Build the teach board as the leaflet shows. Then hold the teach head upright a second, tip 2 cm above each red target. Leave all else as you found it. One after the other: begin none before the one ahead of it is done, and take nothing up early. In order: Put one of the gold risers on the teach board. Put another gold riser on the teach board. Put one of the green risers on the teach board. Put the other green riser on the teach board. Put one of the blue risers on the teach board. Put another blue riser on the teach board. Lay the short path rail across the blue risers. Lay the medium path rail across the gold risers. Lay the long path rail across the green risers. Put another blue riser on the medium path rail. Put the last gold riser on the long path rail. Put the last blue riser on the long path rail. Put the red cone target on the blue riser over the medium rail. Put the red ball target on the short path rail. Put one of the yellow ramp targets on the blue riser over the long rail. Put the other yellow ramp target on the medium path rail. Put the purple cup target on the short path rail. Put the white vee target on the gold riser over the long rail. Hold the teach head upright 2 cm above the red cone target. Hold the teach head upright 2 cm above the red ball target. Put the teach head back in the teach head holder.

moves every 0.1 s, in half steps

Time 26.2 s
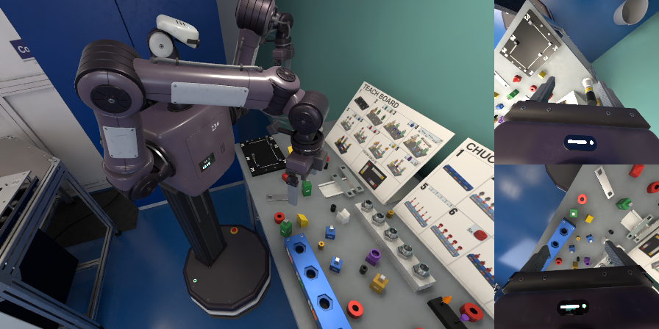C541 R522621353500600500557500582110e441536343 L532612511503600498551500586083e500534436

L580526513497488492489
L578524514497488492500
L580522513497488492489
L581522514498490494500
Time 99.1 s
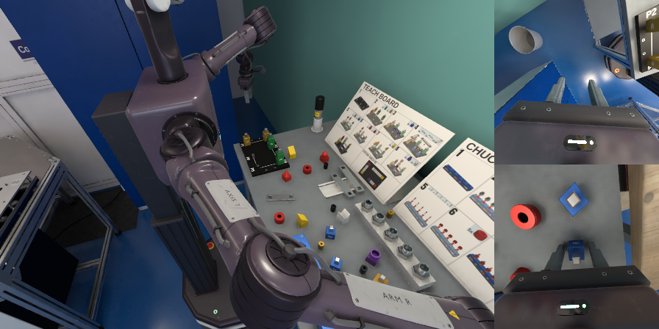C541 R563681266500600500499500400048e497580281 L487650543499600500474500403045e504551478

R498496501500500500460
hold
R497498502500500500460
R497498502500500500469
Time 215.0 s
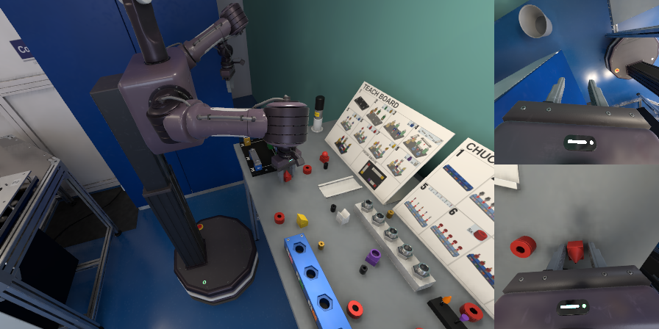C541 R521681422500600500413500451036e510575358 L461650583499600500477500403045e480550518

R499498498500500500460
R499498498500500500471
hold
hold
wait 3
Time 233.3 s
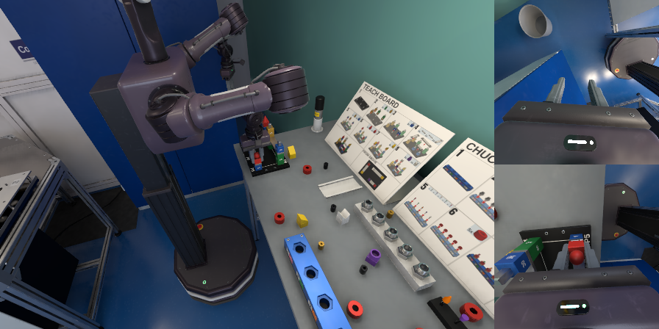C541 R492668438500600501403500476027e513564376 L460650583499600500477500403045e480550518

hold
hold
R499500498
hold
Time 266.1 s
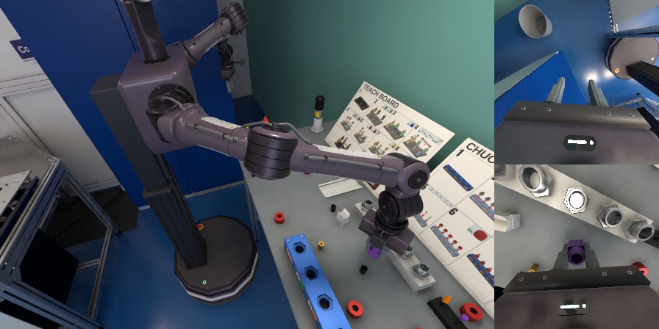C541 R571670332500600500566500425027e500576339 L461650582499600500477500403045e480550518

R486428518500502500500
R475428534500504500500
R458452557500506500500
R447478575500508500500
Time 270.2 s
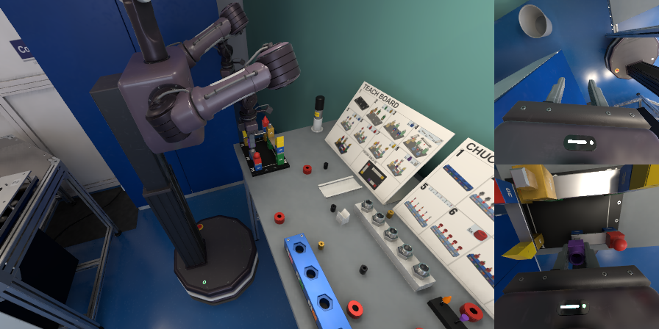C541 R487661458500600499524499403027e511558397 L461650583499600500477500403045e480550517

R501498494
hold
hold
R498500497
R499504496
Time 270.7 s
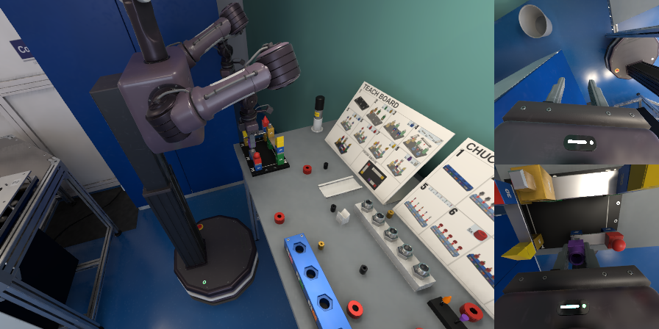C541 R487661458500600499524499403027e511558397 L461650583499600500477500403045e480550517

R499508496
R499508496
R498510494
R496510495
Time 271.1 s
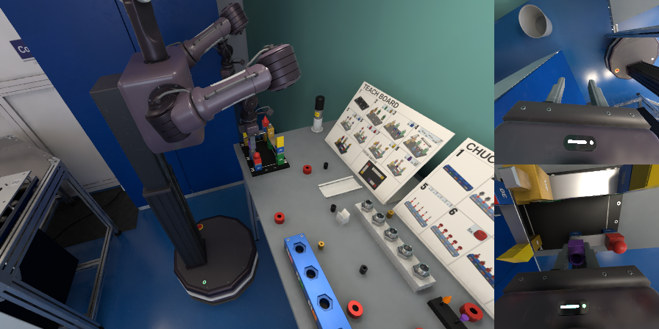C541 R487663457500600499524499403027e511559397 L461650583499600500477500403045e480550518

R498510497
R499510498
R499510498
R496508498
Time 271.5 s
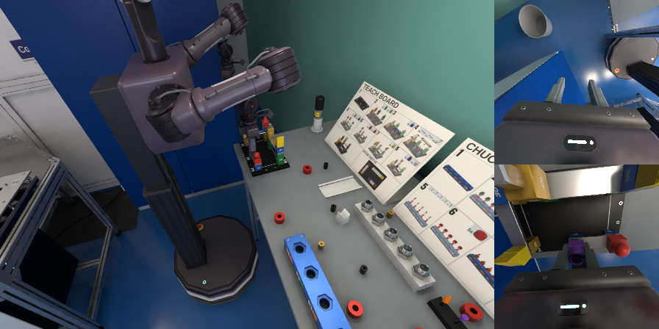C541 R487665458500600499524499403027e512561397 L461650583499600500477500403045e480550518

R498508497
R499510496
R498508497
R498508497
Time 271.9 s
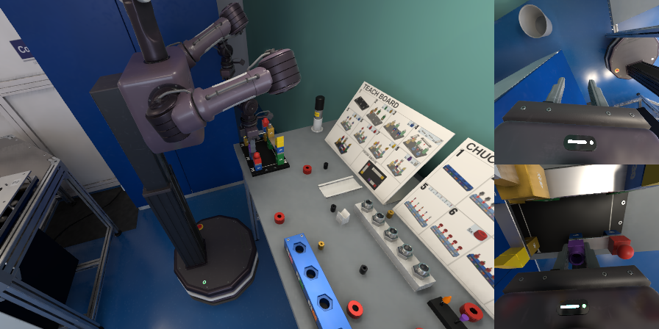C541 R487667458500600499524499403027e512562398 L461650583499600500477499403045e480550517

R498508497
R498508497
R498512497
R498498497
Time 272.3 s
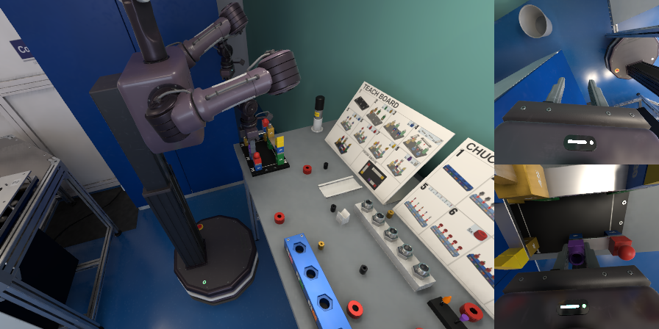C541 R487668458500600500524500403027e512562398 L460650583499600500477500403045e481550517

hold
hold
hold
hold
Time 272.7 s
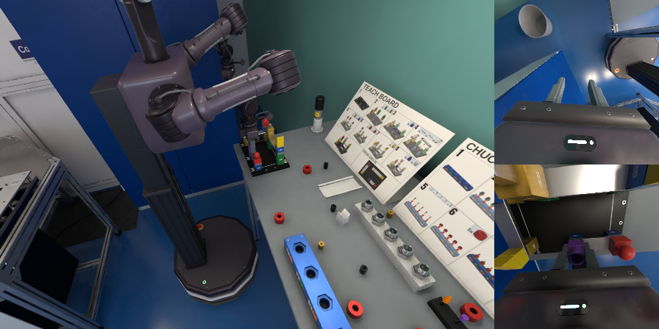C541 R487668458500600499524499403027e512562398 L461650583499600500477499403045e480550517

hold
R498500497500500500519
hold
hold
hold
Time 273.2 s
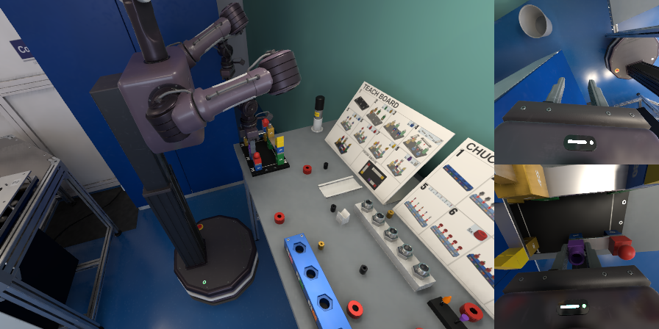C541 R487668457500600499524499403038e512562398 L461650583499600500477500403045e480550517

hold
hold
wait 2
R500488497
R499476496
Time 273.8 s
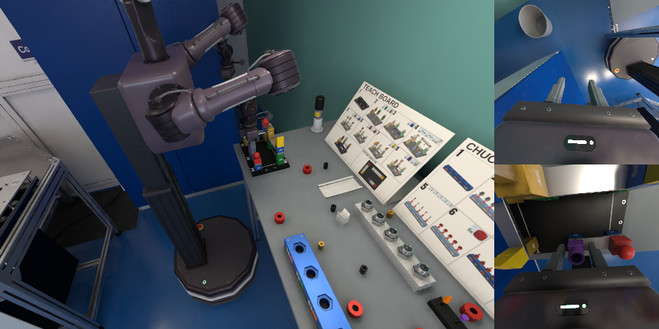C541 R487667457500600499524499403046e512562398 L461650583499600500477499403045e480550518

R499462496
R498450497
R498438497
R502434489503502500500
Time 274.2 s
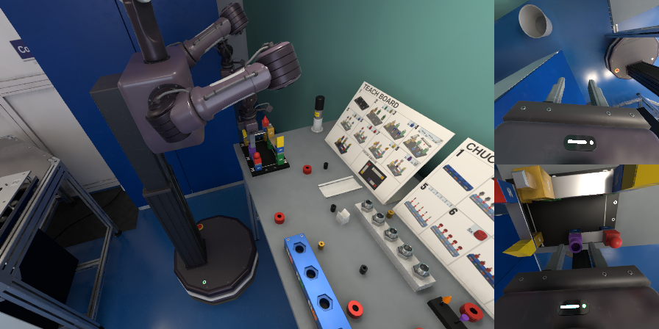C541 R487656457500600499524499403046e511556394 L461650583499600500477499403045e480550518

R512444466503512500500
R523462440500522500500
R532480423498530501500e496490418
R535494414498534501500
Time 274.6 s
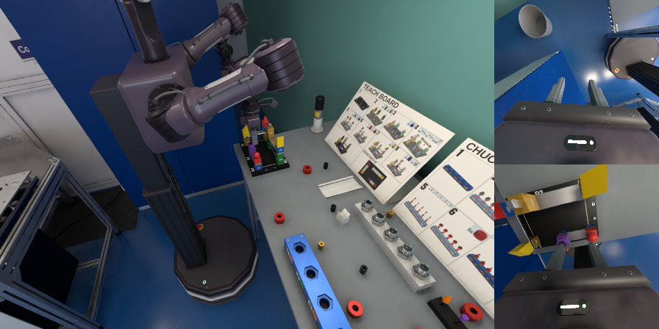C541 R491648448500600500512500401046e510552379 L460650583499600500477499403045e480550517

R537500412500534500500
R538500414500532500500
R539498413499532498500e473508410
R542498413499534498500e463494418
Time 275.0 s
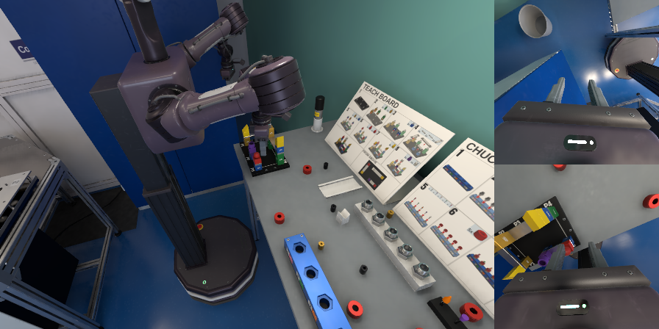C541 R501648427500600500483500401046e505554357 L461650583499600500477499403045e480550518

R548504421500534500500e463492430
R557508429500534500500
R564510432499534498500
R567512432499534498500
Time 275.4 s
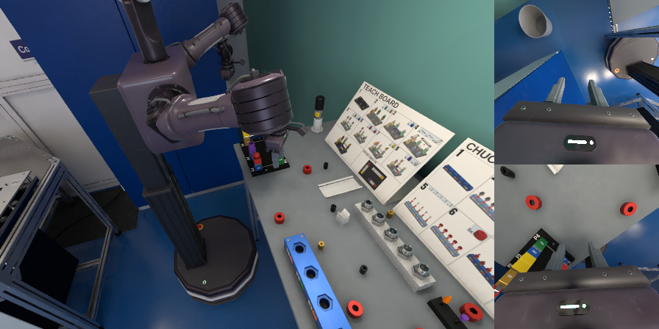C541 R514649411500600501458501409046e498555342 L460650583499600500477500403045e480550518

R568512434500534500500e482514469
R568510434500532500500
R568508434499532498500
R568510434499534498500
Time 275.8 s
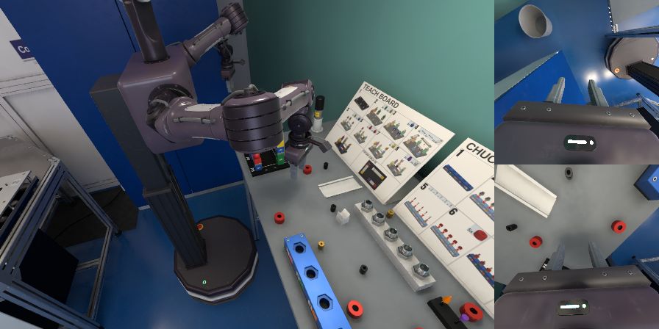C541 R529652396500600501436500423046e494558335 L461650583499600500477500403045e480550518

R569510435499534498500
R569510433500534500500
R567510432500534500500
R565510431499534498500
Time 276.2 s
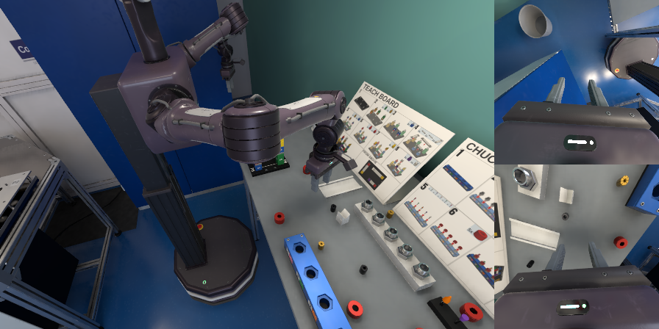C541 R545654382499600501418500442046e493562334 L461650583499600500477500403045e480550518

R565512433499534498500
R560516440499532498500
R546538455499524498500
R533558470499514498500
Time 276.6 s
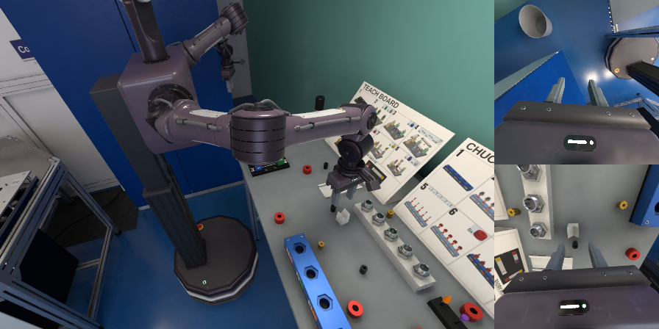C541 R558660369500600500407500463046e496565336 L461650582499600500477500403045e480550518

R515560486499506498500
R503552498e514532512
R497546500
R496542501
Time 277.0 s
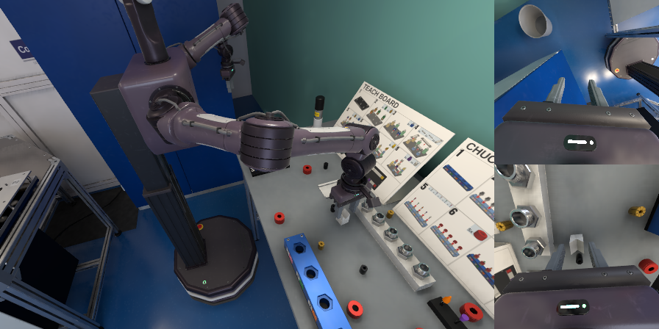C541 R561672367500600500406500465046e499571338 L461650582499600500477500403045e480550518

R498538501
R499536498
R499528498
R498516501
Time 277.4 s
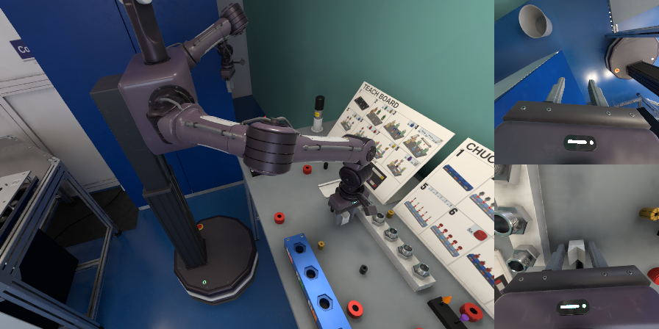C541 R561680367500600500406500465046e500575339 L461650582499600500477500403045e480550518

hold
hold
R497498500500502500460
R497500500500502500460
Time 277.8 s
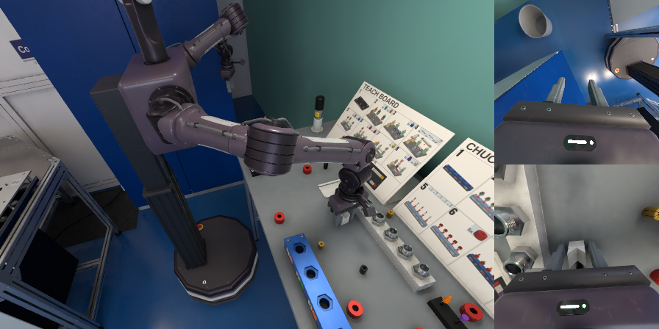C541 R561681367500600500406500466046e501575340 L461650582499600500477500403045e480550518

R497500500500500500460
hold
R497498500500500500460
R497498500500500500472
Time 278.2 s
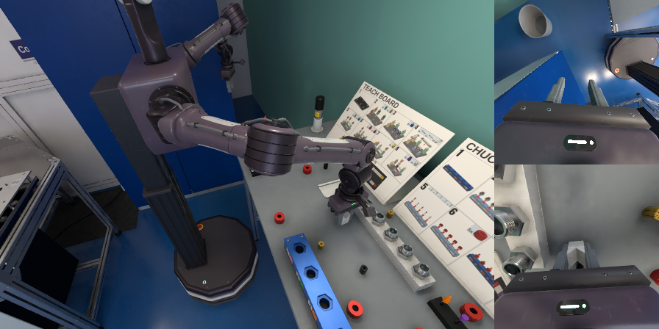C541 R561681367500600500406500466027e501576340 L461650582499600500477500403045e480550518

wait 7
R497496502
hold
R498498501
hold
hold
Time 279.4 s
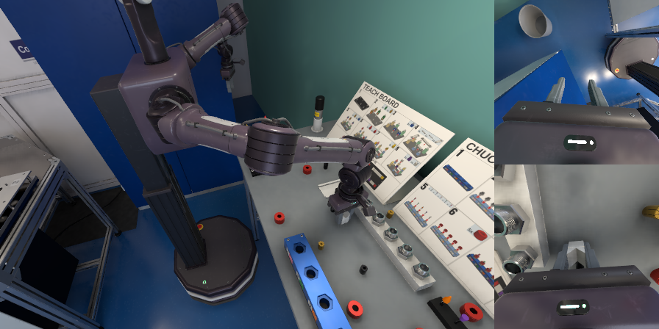C541 R561681367500600500406500466027e501576340 L461650582499600500477500403045e480550518

R497488500
R497476500
R496462501
R496450501
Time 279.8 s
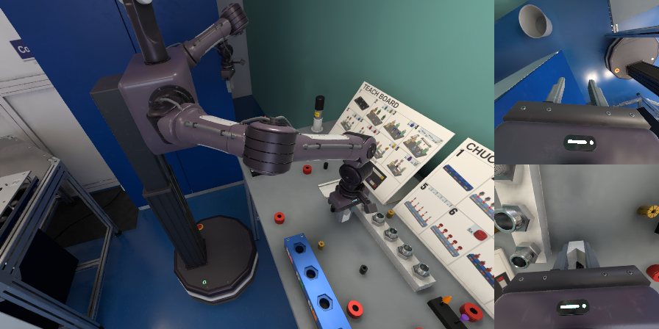C541 R561678367500600500406500466027e500574339 L461650582499600500477500403045e480550518

R498436501
R498428504
R489426516500494500500
R480428530501488502500
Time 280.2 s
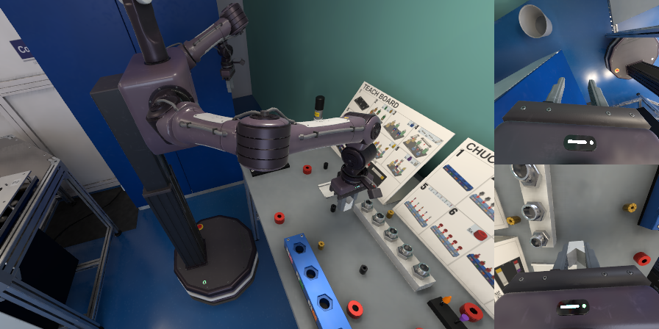C541 R560662369501600500407501464027e497568336 L461650582499600500477500403045e480550518

R473440550501480502500
R466458568498470501500
R463468580498466501500
R461468584500466500500e516470528
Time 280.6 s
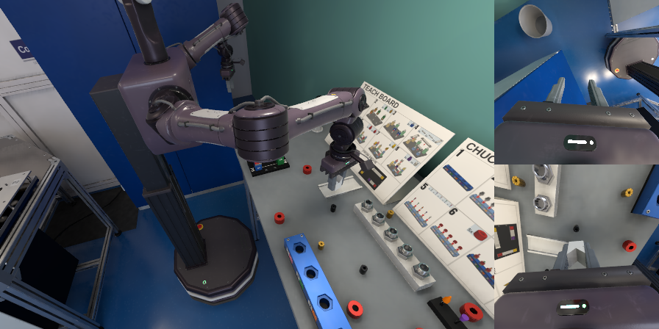C541 R554652381500600499414500448027e497564338 L461650582499600500477500403045e480550518

R460468583500468500500e515462534
R459468581501468502500
R459472581501466502500e517468542
R461470584503466500500e516458551
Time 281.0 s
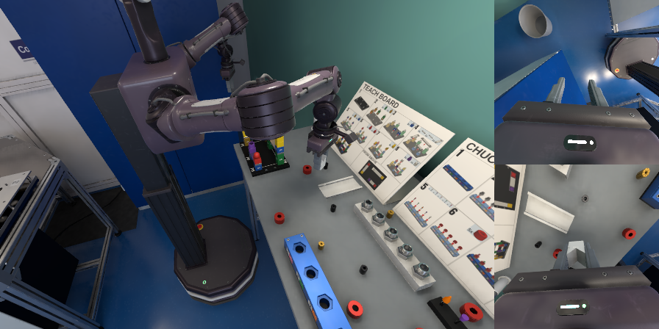C541 R545645402500600500433500426027e500556345 L461650583499600500477500403045e480550518

R463468583500468500500
R461468582500468500500
R460468583501466502500e514474555
R459470581501466502500e505458564
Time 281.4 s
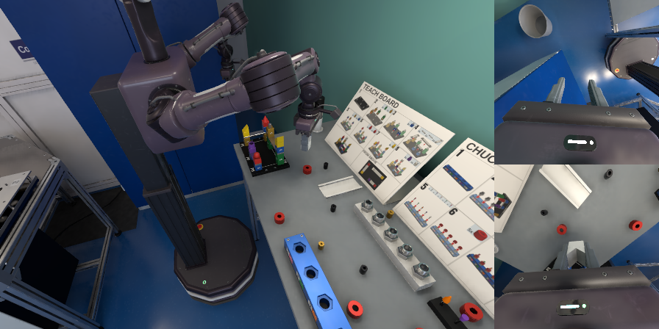C541 R536638420500600500454500411027e503549357 L461650583499600500477500403045e480550518

R459478581500468500500
R457486582502468499500e511478567
R455494584503466500500
R454496582501466502500
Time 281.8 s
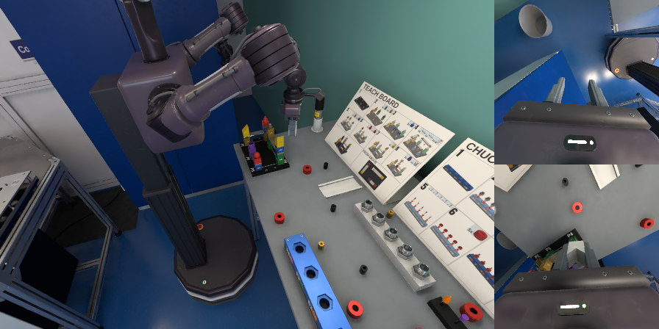C541 R528635437500600500474500403027e505543371 L461650583499600500477500403045e480549518

R454500582500468500500
R455500584502468499500
R457496582502466499500e496494578
R456494578500466500500
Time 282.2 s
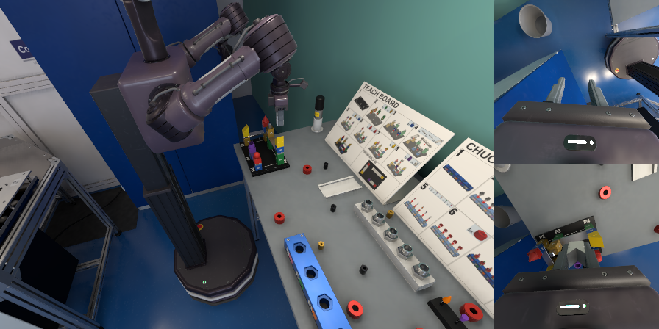C541 R518635458500600500503500400027e505542388 L461650583499600500477500403045e481550518

R458500574501468502500
R463508563501472502500
R474520542502482499500
R486530521
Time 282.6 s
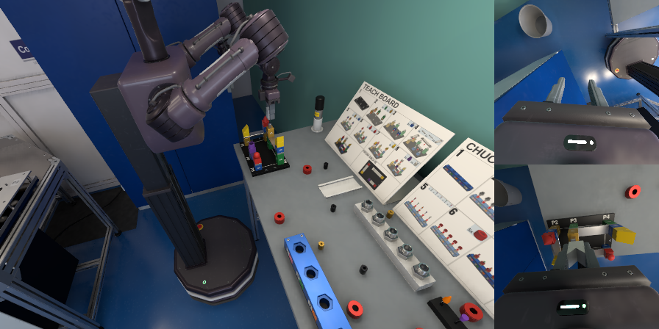C541 R510636472499600499523500403027e503542401 L460650583499600500477500403045e481549518

R494526505
R497516500
R498508497
R498502497500500500500
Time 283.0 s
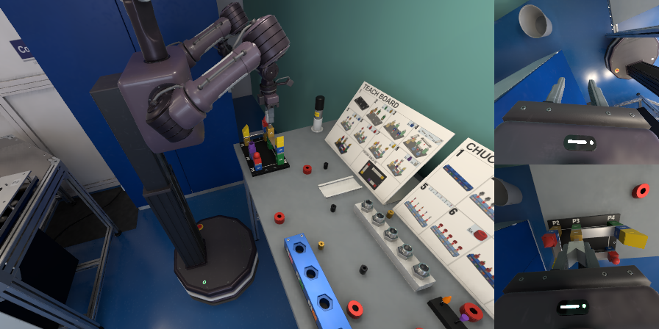C541 R509641473500600500524500403027e504545403 L461650583499600500477500403045e481549517

hold
R499498498
hold
R499502496
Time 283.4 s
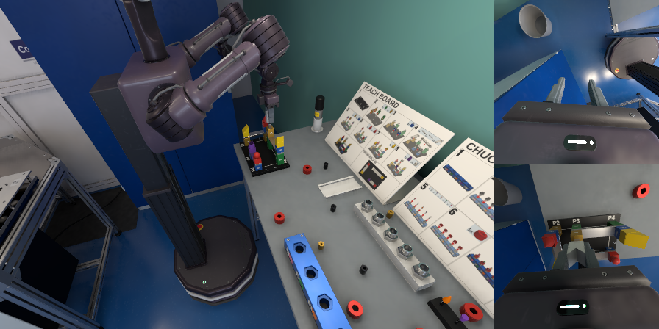C541 R509641474500600500524500403027e504545403 L461650583499600500477499403045e481549518

R498506497
R499508498
R499508498
R498508497
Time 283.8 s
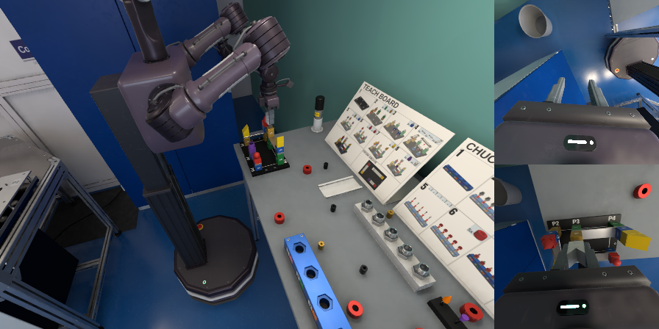C541 R509643474500600500524500403027e505546404 L461650583499600500477500403045e481549518

R498508497
R498508497
R498508497
R498508497
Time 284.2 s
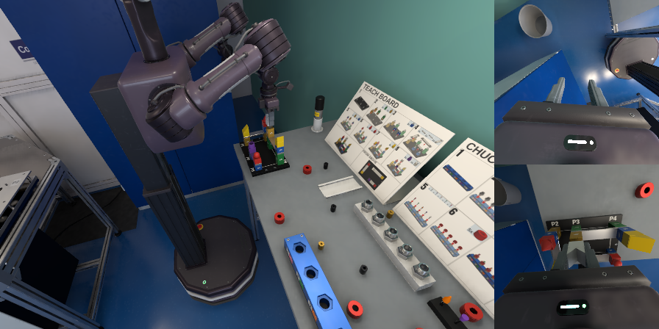C541 R509645474500600500524500403027e505547404 L461650583499600500477500403045e481549518

R498506497
R498506497
R498508497
R498508497e498500507
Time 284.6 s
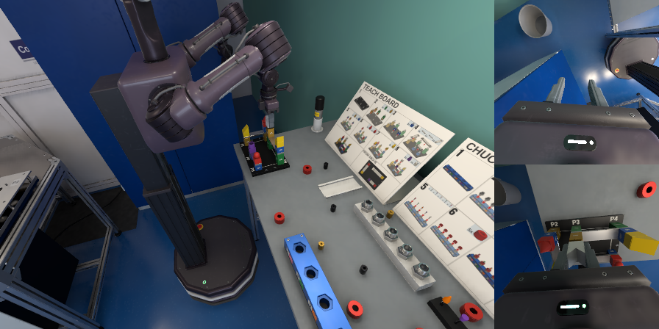C541 R509647474500600500524500403027e506548404 L461650583499600500477500403045e481549518

R498506497
R498506497
R499506496
R499508496
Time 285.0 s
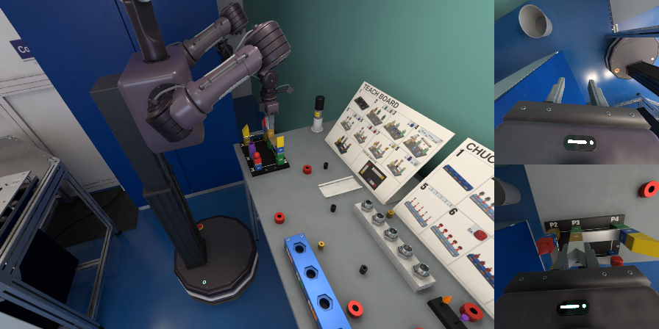C541 R509649473500600500524500403027e505548405 L461650583499600500477499403045e481549518

R499508496
R499508496
hold
R498498497
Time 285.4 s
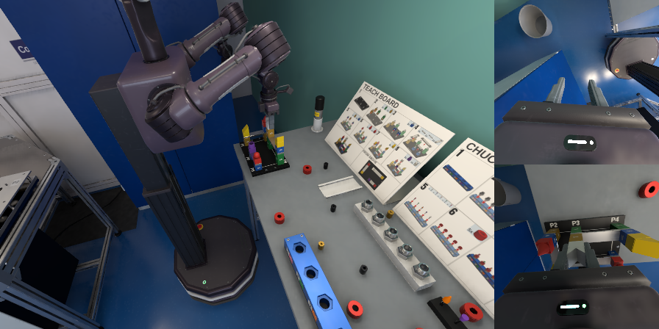C541 R509649473500600500524500403027e506549405 L460650583499600500477500403045e481549518

hold
hold
R498500497
hold
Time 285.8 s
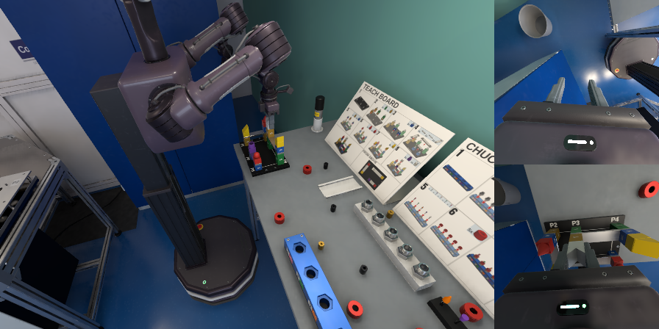C541 R509649473500600500524500403027e506549405 L461650583499600500477499403045e481550518

hold
R498500497500498500519
hold
hold
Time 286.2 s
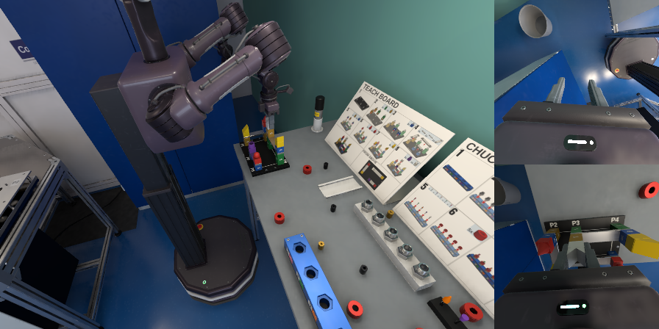C541 R509649473500600500525500403034e506549405 L461650583499600500477500403045e481549518

hold
hold
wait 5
R499498496
hold
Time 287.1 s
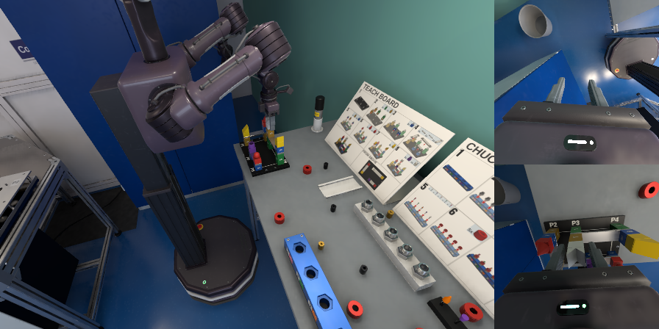C541 R509649473500600500525500403046e506549404 L461650583499600500477500403045e481549518

hold
hold
R498490497
R498480497
R498464497
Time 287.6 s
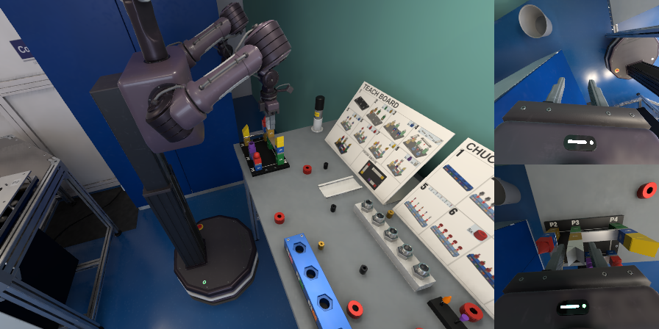C541 R509648473500600500525500403046e505548404 L461650583499600500477499403045e481549518

R499450496
R506442498
R514444505500498497503
R531462512503490488500
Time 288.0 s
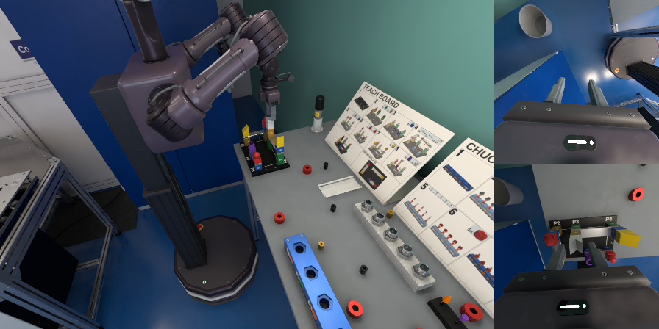C541 R511636474501600500525500403046e503542402 L461650583499600500477500403045e481549518

R547482520506482478505
R557496522508480477500
R562500523509480476503
R562500523512478476500e498498507
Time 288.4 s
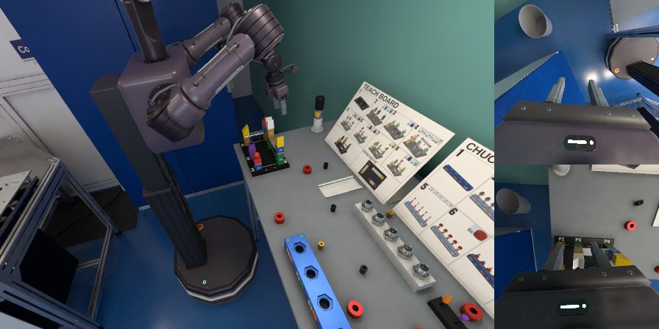C541 R523634479517598507539500408054e501540404 L461650583499600500477499403045e481549518

R561500524512478476500
R558498524513480478500
R558498524513480478505
R559498525515480476500
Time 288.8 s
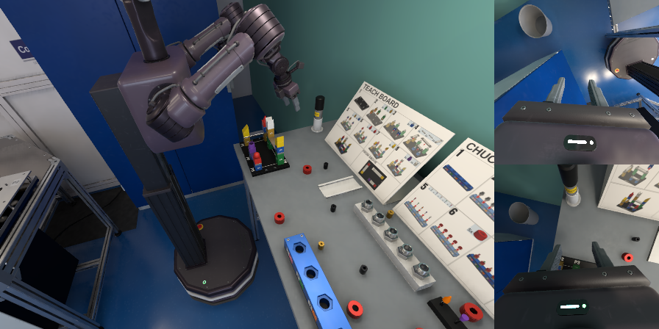C541 R537634485531593519553500415059e502540403 L461650583499600500477500403045e481549518

R559498525516478478500
R559498525517478480500
R559496525517480480505
R558496524518480481500e513520490
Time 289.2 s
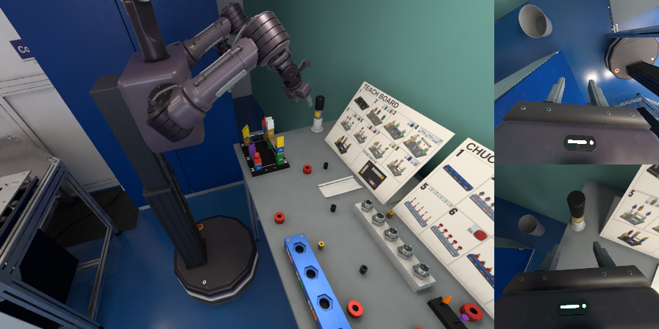C541 R551634491541584536566500425064e504544400 L461650583499600500477500403045e481549518

R556498525520480483500
R553502527520480483500e527548482
R549510528518482484500
R543526530511488492500
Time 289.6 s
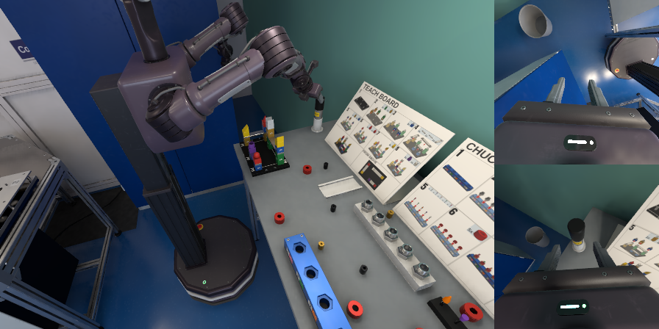C541 R563635498544572553577500436064e509551397 L461650583499600500477500403045e480549518

R537534532505496496505e514562532
R526534531e513564530
R518530524
R514528519
